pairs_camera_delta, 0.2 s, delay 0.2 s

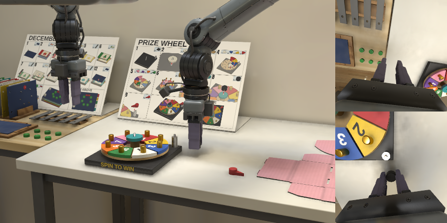R 74 83 1250, 0 97 25, 23 -24 94, 27. L -291 -34 1406, 1 97 24, 91 10 -40, 29. Base. Camera 421, -1 -97 -24

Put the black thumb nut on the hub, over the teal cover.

R: position x=-70 y=-51 z=-26 rotation rx=-0.4 ry=-26.4 rz=-6.8 grip=-27 | L: position x=+1 y=+0 z=+0 | base forward=+0 left=+0 turn_left=+0.0
